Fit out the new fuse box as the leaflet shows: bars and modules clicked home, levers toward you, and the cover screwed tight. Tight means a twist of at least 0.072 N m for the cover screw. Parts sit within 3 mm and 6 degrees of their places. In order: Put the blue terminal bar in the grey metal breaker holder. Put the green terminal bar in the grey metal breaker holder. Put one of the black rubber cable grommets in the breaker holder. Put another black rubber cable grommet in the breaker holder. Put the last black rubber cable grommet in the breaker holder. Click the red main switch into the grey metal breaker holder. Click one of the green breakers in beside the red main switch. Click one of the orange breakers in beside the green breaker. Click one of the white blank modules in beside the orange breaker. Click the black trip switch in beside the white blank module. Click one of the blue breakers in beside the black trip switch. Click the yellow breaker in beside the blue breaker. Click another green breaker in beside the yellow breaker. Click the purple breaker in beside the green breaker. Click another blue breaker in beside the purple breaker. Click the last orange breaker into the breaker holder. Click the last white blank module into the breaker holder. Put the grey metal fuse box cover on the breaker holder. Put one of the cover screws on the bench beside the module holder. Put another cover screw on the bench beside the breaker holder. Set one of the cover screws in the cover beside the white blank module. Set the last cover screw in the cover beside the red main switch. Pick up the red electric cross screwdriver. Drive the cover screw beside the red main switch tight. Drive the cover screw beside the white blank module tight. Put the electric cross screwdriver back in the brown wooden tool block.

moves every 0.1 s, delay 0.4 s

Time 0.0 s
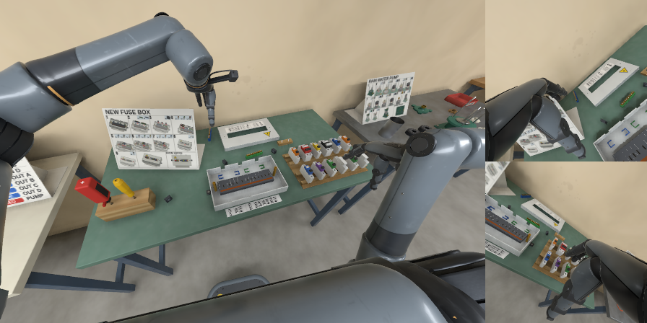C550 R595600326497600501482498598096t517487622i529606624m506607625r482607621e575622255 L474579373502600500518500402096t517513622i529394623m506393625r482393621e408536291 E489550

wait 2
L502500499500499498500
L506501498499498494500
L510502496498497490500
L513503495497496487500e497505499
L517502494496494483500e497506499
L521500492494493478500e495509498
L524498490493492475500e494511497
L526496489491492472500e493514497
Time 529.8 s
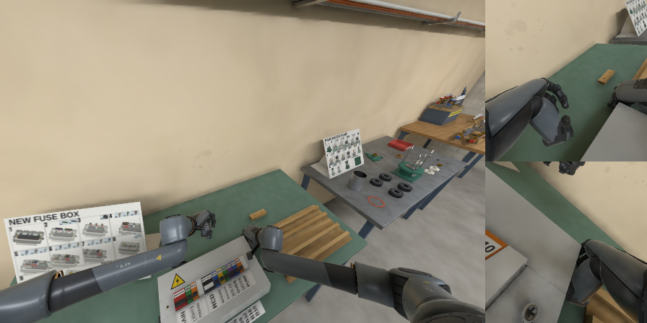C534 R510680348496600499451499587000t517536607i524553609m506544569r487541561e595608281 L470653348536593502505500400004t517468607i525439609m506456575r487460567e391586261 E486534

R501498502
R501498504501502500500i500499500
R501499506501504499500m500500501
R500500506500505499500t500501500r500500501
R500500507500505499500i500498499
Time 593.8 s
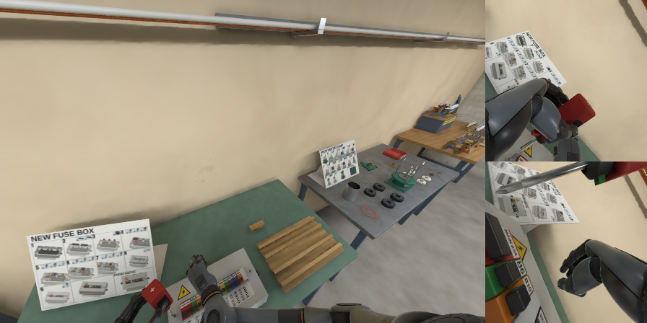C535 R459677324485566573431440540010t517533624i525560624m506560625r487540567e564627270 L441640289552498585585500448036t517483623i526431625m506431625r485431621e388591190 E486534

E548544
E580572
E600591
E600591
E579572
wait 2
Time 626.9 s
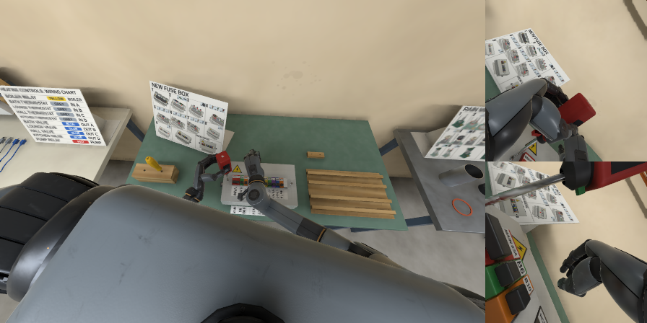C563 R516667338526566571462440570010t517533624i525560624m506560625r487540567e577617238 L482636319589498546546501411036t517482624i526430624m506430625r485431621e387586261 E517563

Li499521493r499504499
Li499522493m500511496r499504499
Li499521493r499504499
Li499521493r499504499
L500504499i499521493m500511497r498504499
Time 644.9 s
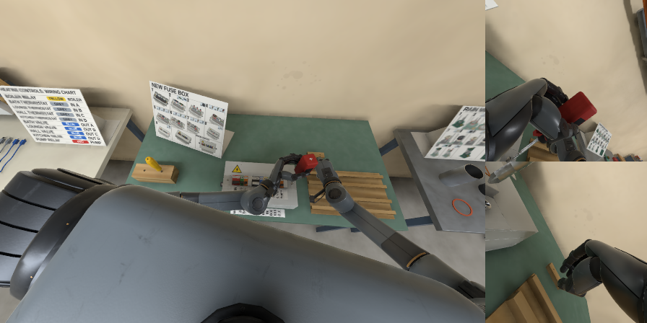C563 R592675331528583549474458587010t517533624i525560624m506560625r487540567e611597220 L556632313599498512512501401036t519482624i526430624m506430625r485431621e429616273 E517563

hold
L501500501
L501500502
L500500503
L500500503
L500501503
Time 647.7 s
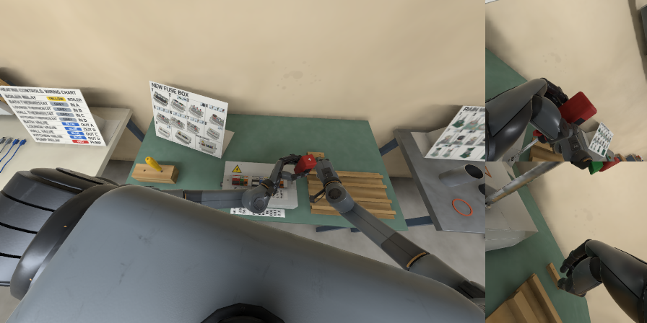C563 R592675331528583549474458587010t517533624i525560624m506560625r487540567e611597220 L557636315599498512512501401036t519482624i526430624m506430625r485431621e430616276 E517563

L500501500
L500502500
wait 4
L499502499
hold
hold
hold
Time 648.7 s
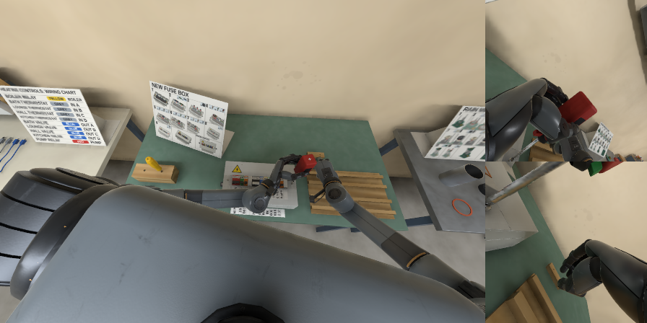C563 R592675331528583549474458587010t517533624i525560624m506560625r487540567e611597220 L557637315599498512512501401036t520482624i526430624m506430625r485431621e431616276 E517563

hold
hold
L500502500
hold
hold
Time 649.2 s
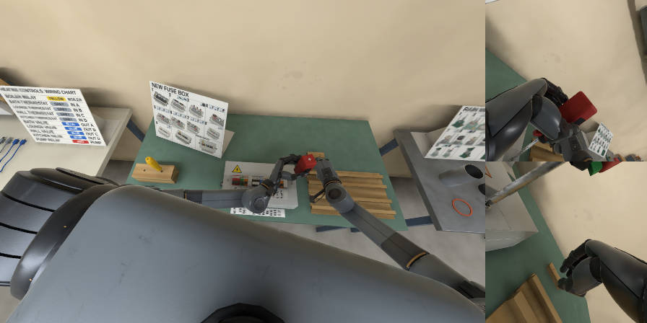C563 R592675331528583549474458587010t517533624i525560624m506560625r487540567e611597220 L557637315599498512512501401036t520482624i526430624m506430625r485431621e431616276 E517563

hold
hold
hold
hold
hold
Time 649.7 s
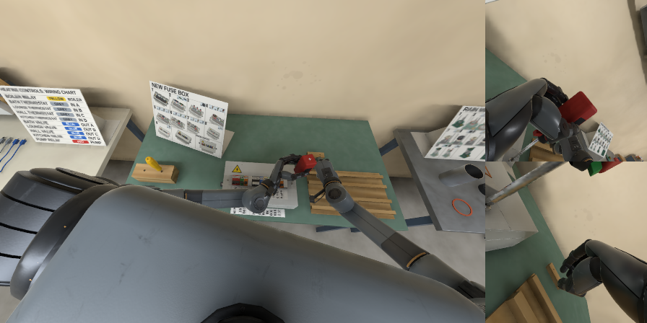C563 R592675331528583549474458587010t517533624i525560624m506560625r487540567e611597220 L557637315599498512512501401036t520482624i526430624m506430625r485431621e431616276 E517563

L500502499
hold
hold
hold
hold
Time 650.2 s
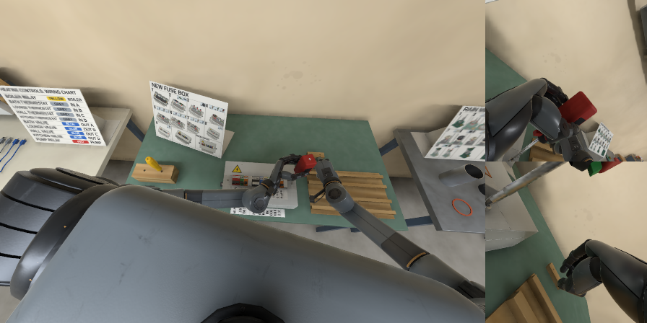C563 R592675331528583549474458587010t517533624i525560624m506560625r487540567e611597220 L557637315599498512512501401036t520482624i526430624m506430625r485431621e431616276 E517563

hold
L499503500
hold
hold
L500502499499501501500
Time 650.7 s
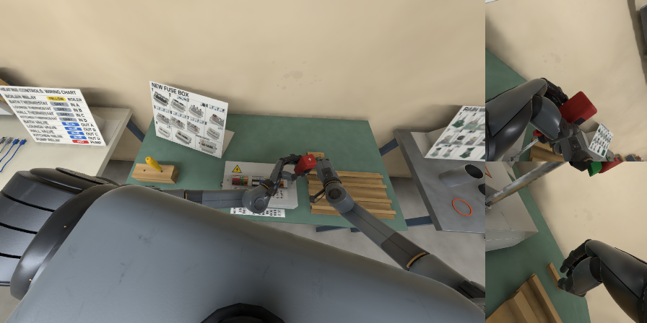C563 R592675331528583549474458587010t517533624i525560624m506560625r487540567e611597220 L557637315599498512512501401036t520482624i526430624m506430625r485431621e431616276 E517563

hold
hold
hold
hold
hold
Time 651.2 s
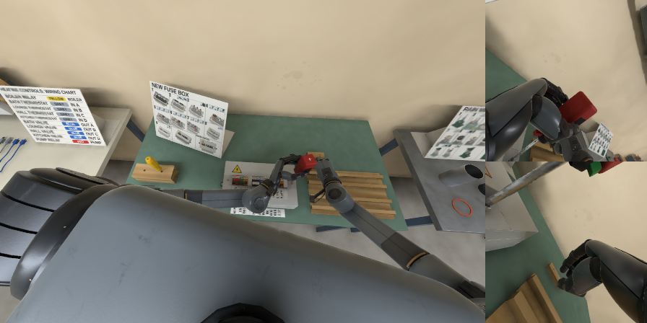C563 R592675331528583549474458587010t517533624i525560624m506560625r487540567e611597220 L557637315599498511511501401036t520482624i526430624m506430625r485431621e431616276 E517563

hold
hold
hold
hold
hold
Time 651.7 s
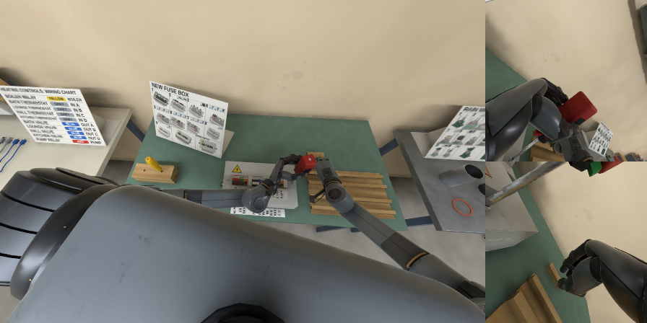C563 R592675331528583549474458587010t517533624i525560624m506560625r487540567e611597220 L557637315599498511511501401036t520482624i526430624m506430625r485431621e431616276 E517563

hold
Lt502460486i498523493r500505499
hold
hold
hold
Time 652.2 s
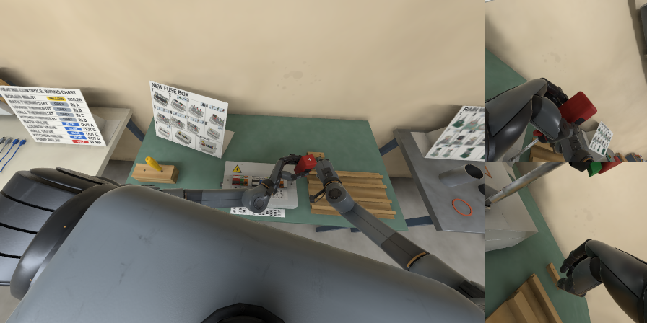C563 R592675331528583549474458587010t517533624i525560624m506560625r487540567e611597220 L557637315599498511511501401036t520482624i526430624m506430625r485431621e431616276 E517563

L499503500
hold
hold
hold
hold
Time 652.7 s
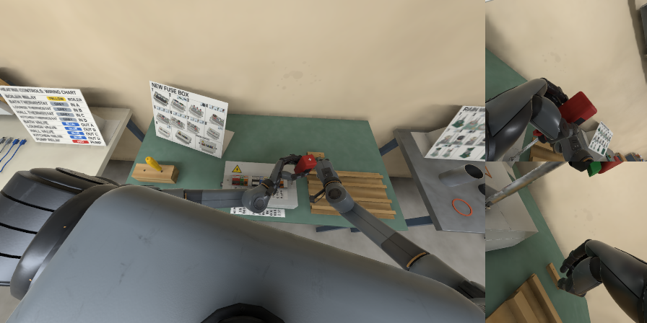C563 R592675331528583549474458587010t517533624i525560624m506560625r487540567e611597220 L557637315599498511511501401036t519482624i526430625m506430625r485431621e431616276 E517563

hold
hold
hold
hold
hold
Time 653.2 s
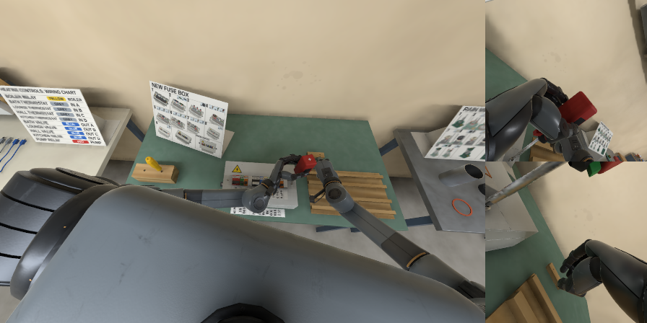C563 R592675331528583549474458587010t517533624i525560624m506560625r487540567e611597220 L557637315599498511511501401036t519482624i526430625m506430625r485431621e431616276 E517563

hold
hold
hold
hold
hold
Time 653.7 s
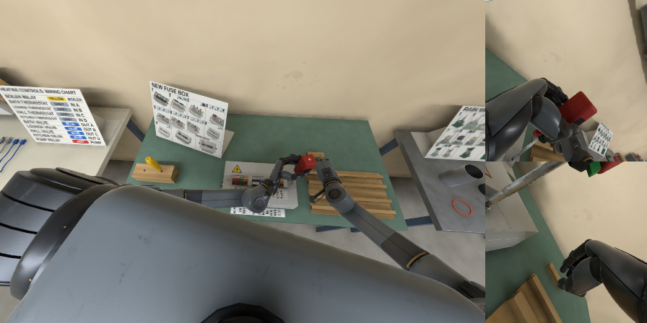C563 R592675331528583549474458587010t517533624i525560624m506560625r487540567e611597220 L557637315599498511511501401036t519482624i526430625m506430625r485431621e431616276 E517563

hold
hold
hold
hold
hold
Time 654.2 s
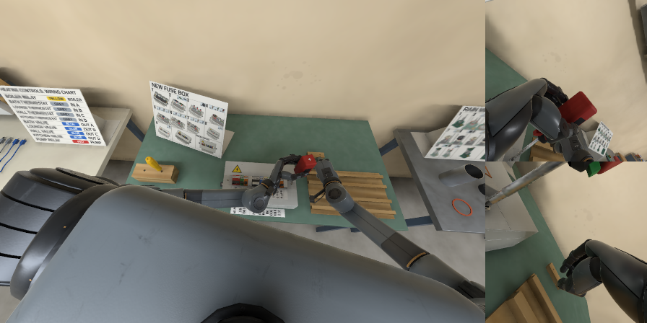C563 R592675331528583549474458587010t517533624i525560624m506560625r487540567e611597220 L557637315599498511511501401036t519482624i526430625m506430625r485431621e431616276 E517563

hold
hold
hold
hold
hold
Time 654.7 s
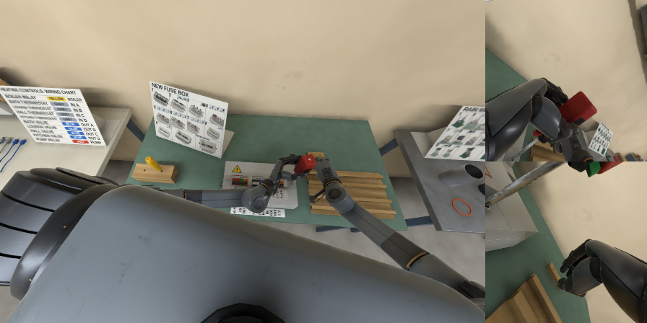C563 R592675331528583549474458587010t517533624i525560624m506560625r487540567e611597220 L557637315599498511511501401036t519482624i526430625m506430625r485431621e431616276 E517563

hold
hold
hold
hold
hold
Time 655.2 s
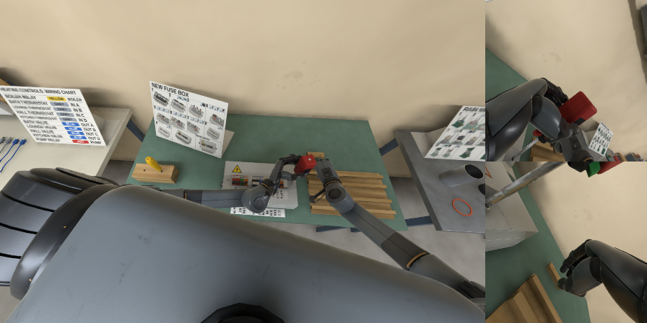C563 R592675331528583549474458587010t517533624i525560624m506560625r487540567e611597220 L557637315599498511511501401036t519482624i526430625m506430625r485431621e431616276 E517563

L500502500
hold
hold
hold
hold
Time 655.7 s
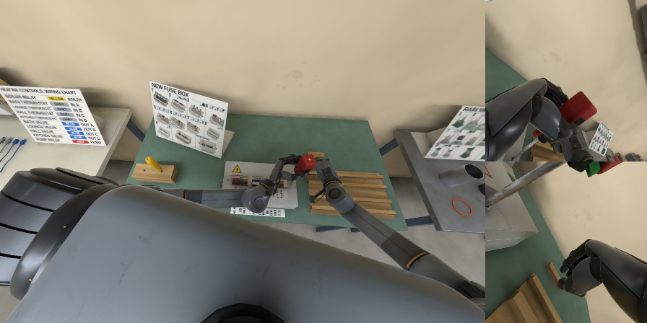C563 R592675331528583549474458587010t517533624i525560624m506560625r487540567e611597220 L557637315599498511511501401036t519482624i526430625m506430625r485431621e431616276 E517563

hold
hold
hold
hold
hold
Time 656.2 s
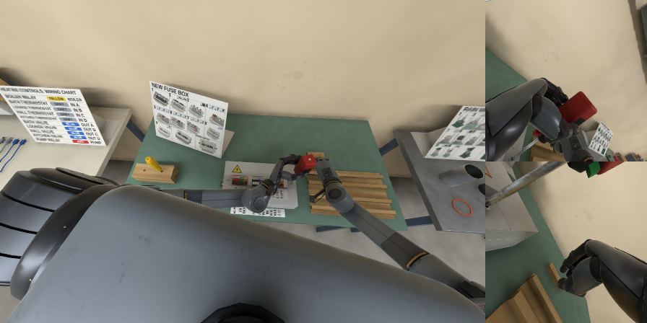C563 R592675331528583549474458587010t517533624i525560624m506560625r487540567e611597220 L557637315599498511511501401036t519482624i526430625m506430625r485431621e431616276 E517563

hold
hold
L499503500
hold
hold
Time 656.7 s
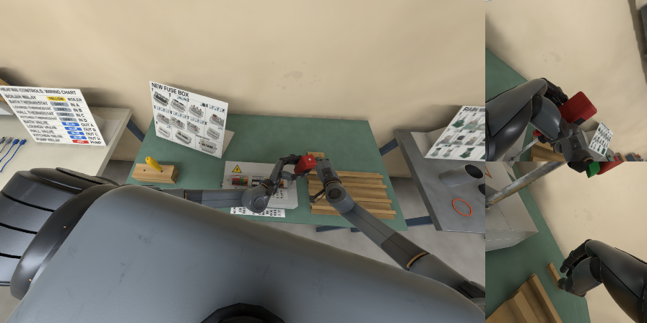C563 R592675331528583549474458587010t517533624i525560624m506560625r487540567e611597220 L557637315599498511511501401036t519482624i526430625m506430625r485431621e431616276 E517563

hold
hold
hold
hold
L499502499
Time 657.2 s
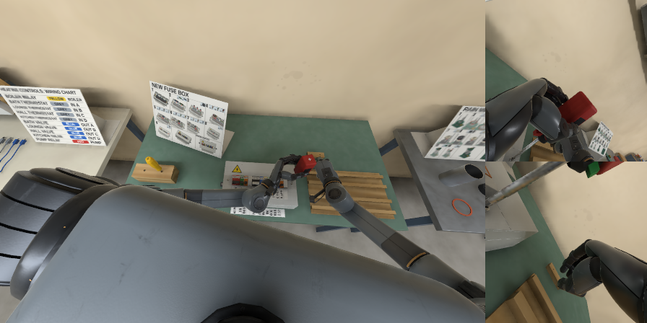C563 R592675331528583549474458587010t517533624i525560624m506560625r487540567e611597220 L557637315599498511511501401036t519482624i526430625m506430625r485431621e431616276 E517563

hold
hold
hold
hold
hold
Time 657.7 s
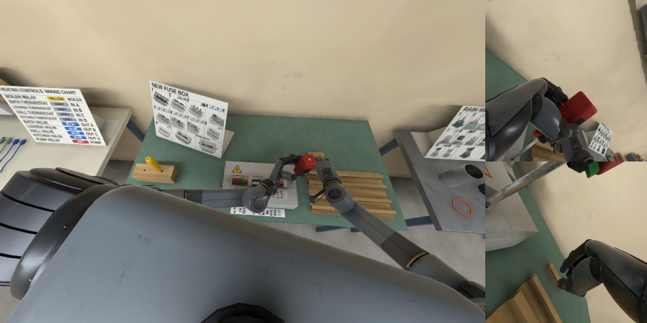C563 R592675331528583549474458587010t517533624i525560624m506560625r487540567e611597220 L557637315599498511511501401036t519482624i526430625m506430625r485431621e431616276 E517563

hold
L500502500
hold
hold
hold
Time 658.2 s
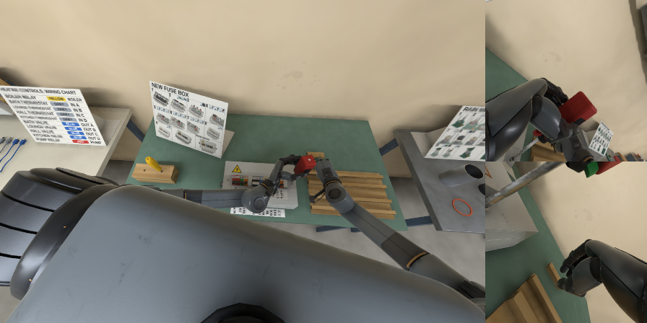C563 R592675331528583549474458587010t517533624i525560624m506560625r487540567e611597220 L557637315599498511511501401036t519482624i526430625m506430625r485431621e431616276 E517563

hold
hold
hold
hold
hold
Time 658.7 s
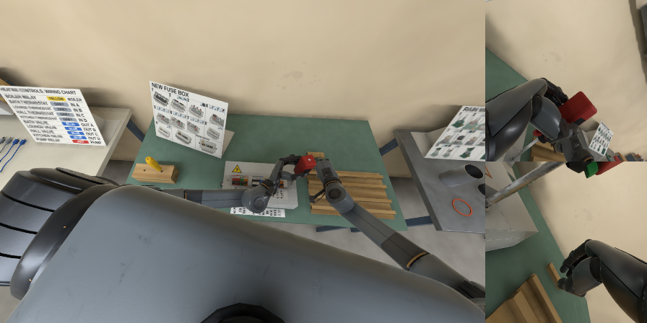C563 R592675331528583549474458587010t517533624i525560624m506560625r487540567e611597220 L557638315599498511511501401036t519482624i526430625m506430625r485431621e431616276 E517563

hold
hold
hold
hold
hold
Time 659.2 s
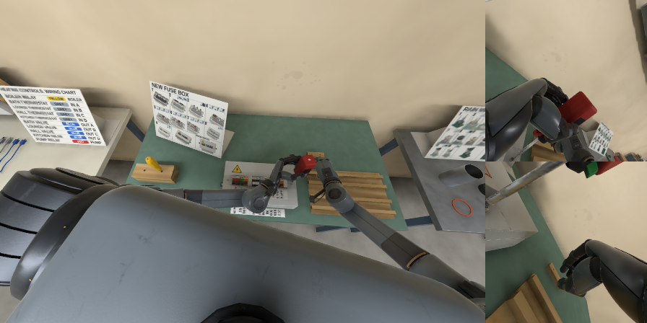C563 R592675331528583549474458587010t517533624i525560624m506560625r487540567e611597220 L557638315599498511511501401036t519482624i526430625m506430625r485431621e431616276 E517563

hold
hold
hold
hold
hold
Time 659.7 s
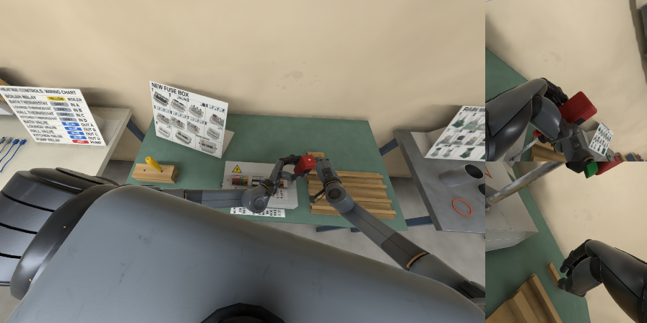C563 R592675331528583549474458587010t517533624i525560624m506560625r487540567e611597220 L557638315599498511511501401036t519482624i526430625m506430625r485431621e431616276 E517563

hold
hold
hold
hold
hold
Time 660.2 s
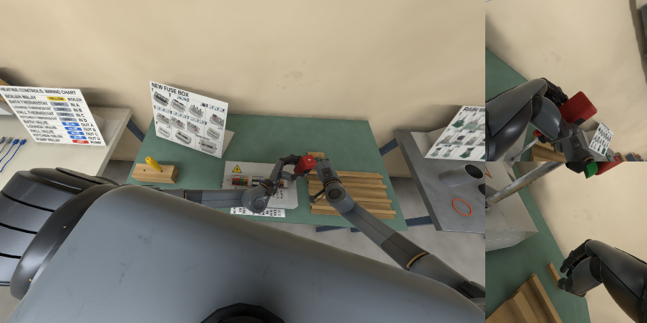C563 R592675331528583549474458587010t517533624i525560624m506560625r487540567e611597220 L557638315599498511511501401036t519482624i526430625m506430625r485431621e431616276 E517563

hold
hold
hold
hold
hold
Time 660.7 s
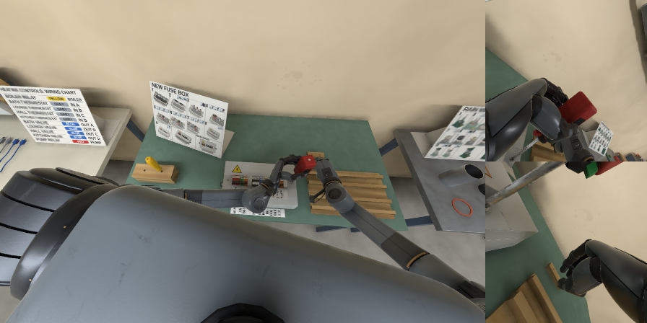C563 R592675331528583549474458587010t517533624i525560624m506560625r487540567e611597220 L557638315599498511511501401036t519482624i526430625m506430625r485431621e431616276 E517563

hold
hold
hold
hold
hold
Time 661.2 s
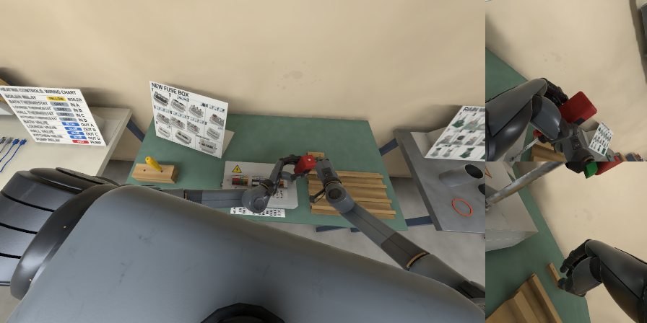C563 R592675331528583549474458587010t517533624i525560624m506560625r487540567e611597220 L557638315599498511511501401036t519482624i526430625m506430625r485431621e431616276 E517563

hold
L500502500
hold
hold
hold
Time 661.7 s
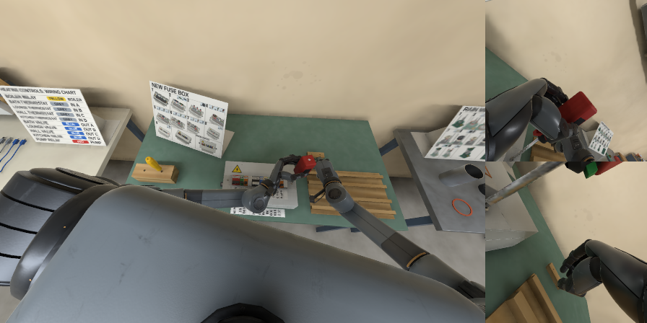C563 R592675331528583549474458587010t517533624i525560624m506560625r487540567e611597220 L557638315599498511511501401036t519482624i526430625m506430625r485431621e431616276 E517563

hold
hold
hold
hold
hold
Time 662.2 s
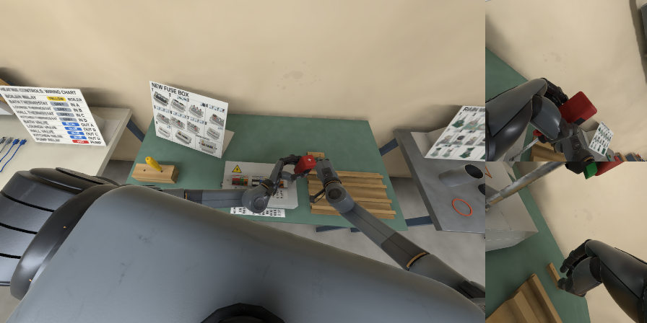C563 R592675331528583549474458587010t517533624i525560624m506560625r487540567e611597220 L557638315599498511511501401036t519482624i526430625m506430625r485431621e431616276 E517563

hold
hold
hold
hold
hold
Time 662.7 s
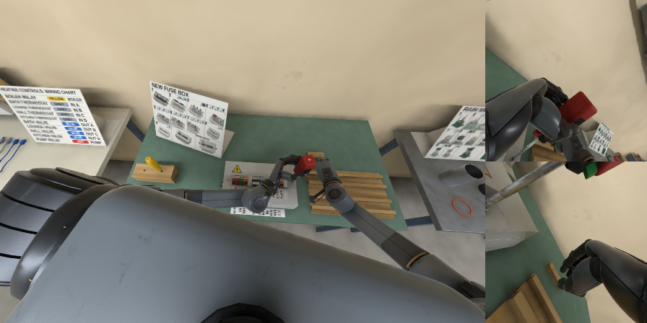C563 R592675331528583549474458587010t517533624i525560624m506560625r487540567e611597220 L557638315599498511511501401036t519482624i526430625m506430625r485431621e431616276 E517563

hold
hold
hold
hold
hold
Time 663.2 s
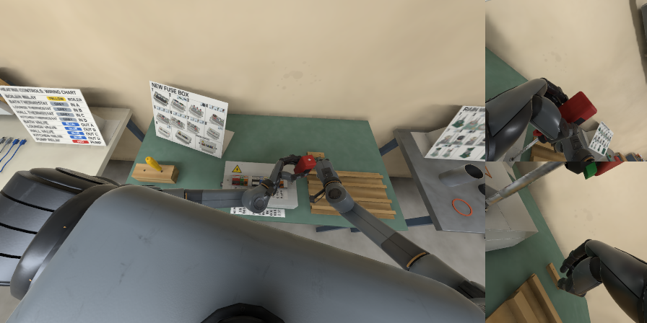C563 R592675331528583549474458587010t517533624i525560624m506560625r487540567e611597220 L557638315599498511511501401036t519482624i526430625m506430625r485431621e431616276 E517563

hold
hold
hold
L499502500
hold
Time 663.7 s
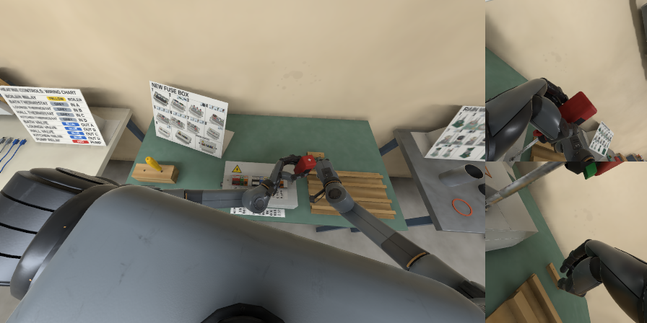C563 R592675331528583549474458587010t517533624i525560624m506560625r487540567e611597220 L557638315599498512512501401036t519482624i526430625m506430625r485431621e431616276 E517563

hold
hold
hold
L500502499
hold
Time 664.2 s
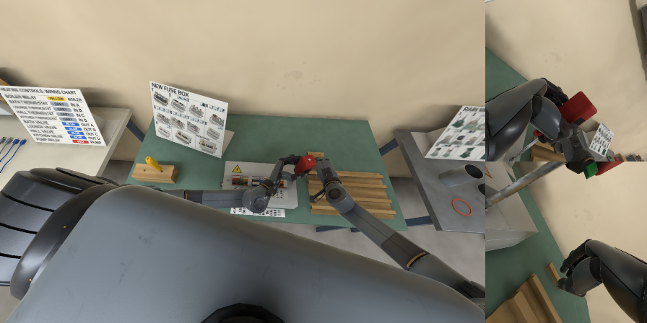C563 R592675331528583549474458587010t517533624i525560624m506560625r487540567e611597220 L557638315599498512512501401036t519482624i526430625m506430625r485431621e431616276 E517563

Li498524492m500511497
hold
hold
hold
hold
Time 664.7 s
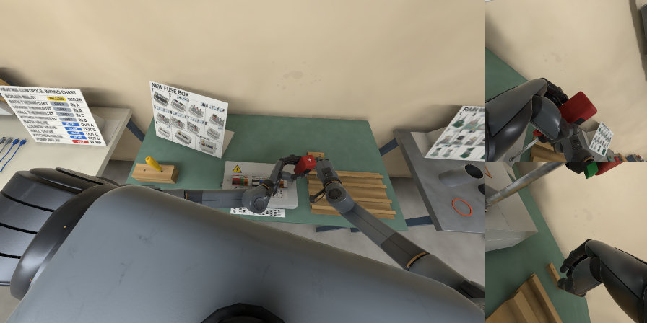C563 R592675331528583549474458587010t517533624i525560624m506560625r487540567e611597220 L557638315599498512512501401036t519482624i526430625m506430625r485431621e431616276 E517563

hold
hold
hold
hold
hold
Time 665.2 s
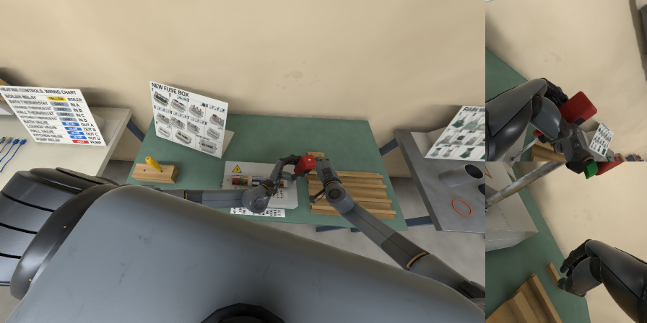C563 R592675331528583549474458587010t517533624i525560624m506560625r487540567e611597220 L557638315599498512512501401036t519482624i526430625m506430625r485431621e431616276 E517563

hold
hold
L500503500
hold
hold
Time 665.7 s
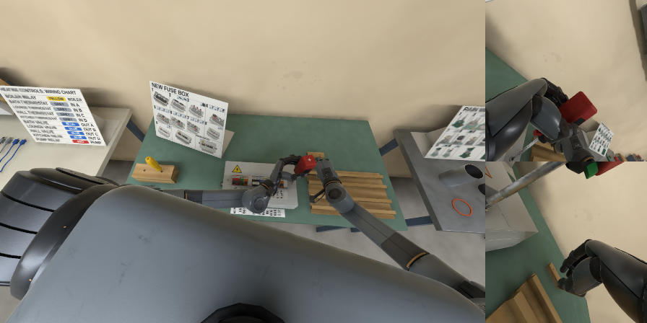C563 R592675331528583549474458587010t517533624i525560624m506560625r487540567e611597220 L557638315599498512512501401036t519482624i526430625m506430625r485431621e431616276 E517563

hold
hold
hold
hold
hold
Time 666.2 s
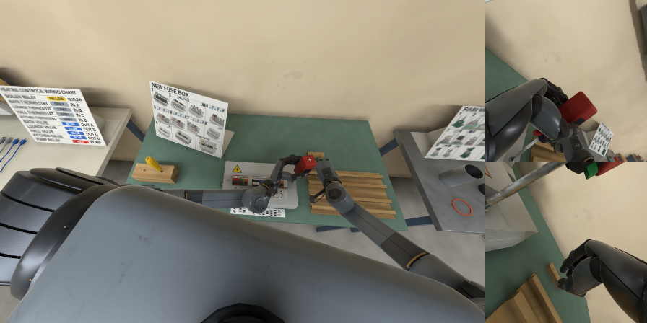C563 R592675331528583549474458587010t517533624i525560624m506560625r487540567e611597220 L557638315599498512512501401036t520482624i526430625m506430625r485431621e431616276 E517563

hold
hold
hold
hold
hold
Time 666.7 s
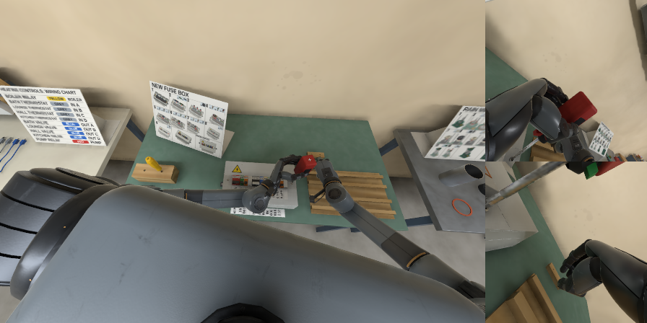C563 R592675331528583549474458587010t517533624i525560624m506560625r487540567e611597220 L557638315599498512512501401036t519482624i526430625m506430625r485431621e431616276 E517563

hold
hold
hold
hold
hold
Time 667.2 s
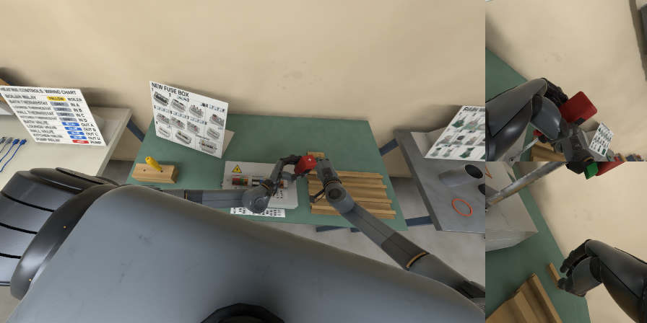C563 R592675331528583549474458587010t517533624i525560624m506560625r487540567e611597220 L557638315599498512512501401036t519482624i526430625m506430625r485431621e431616276 E517563

hold
hold
hold
hold
hold
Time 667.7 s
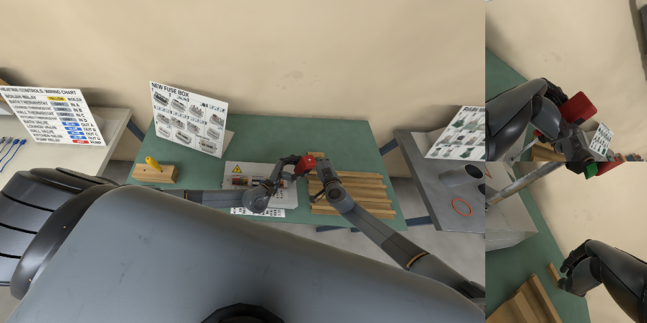C563 R592675331528583549474458587010t517533624i525560624m506560625r487540567e611597220 L557638315599498512512501401036t519482624i526430625m506430625r485431621e431616276 E517563

hold
hold
hold
hold
hold
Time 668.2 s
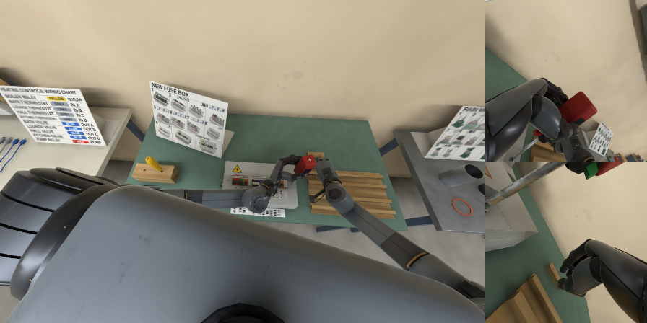C563 R592675331528583549474458587010t517533624i525560624m506560625r487540567e611597220 L557638315599498512512501401036t519482624i526430625m506430625r485431621e431616276 E517563

hold
hold
hold
hold
L499503500
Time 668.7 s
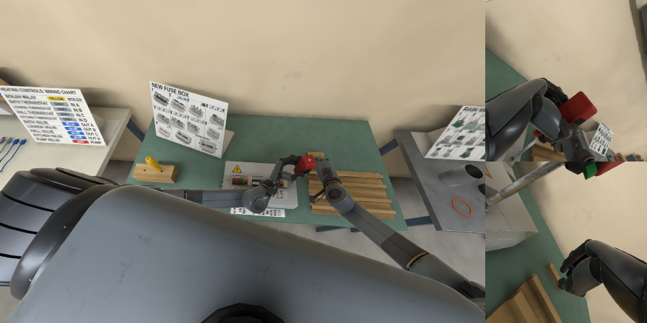C563 R592675331528583549474458587010t517533624i525560624m506560625r487540567e611597220 L557638315599498512512501401036t519482624i526430625m506430625r485431621e431616276 E517563

hold
hold
L500503500
L500505499
hold
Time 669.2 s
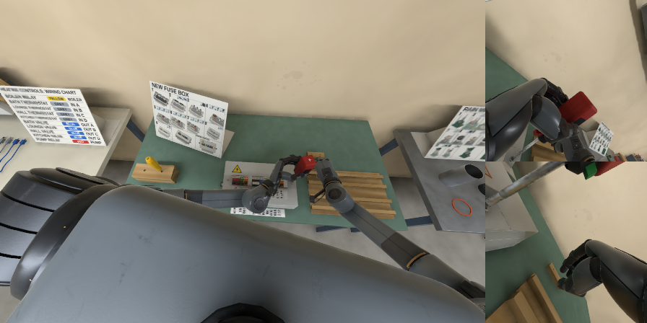C563 R592675331528583549474458587010t517533624i525560624m506560625r487540567e611597220 L557638315599498512512501401036t519482624i526430625m506430625r485431621e431616276 E517563

L500505500
hold
L499506499
L499507499
L499508500
